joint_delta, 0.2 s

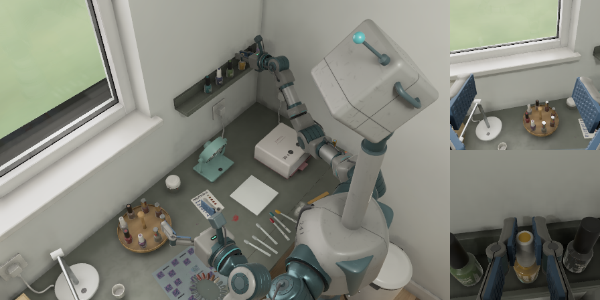R joints 63 30 9 65 -153 55 -14, 756 -559 388, 95 -16 -26, -17 -99 -1, 16. L joints 61 92 21 138 -87 74 39, 303 308 643, 97 -22 -7, -23 -97 -13, 96. Torso joints 314. Base. Camera -66 640 1402, 40 -53 -75, -80 -60 0

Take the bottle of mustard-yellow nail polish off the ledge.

R501500499499500500500534 B500500500
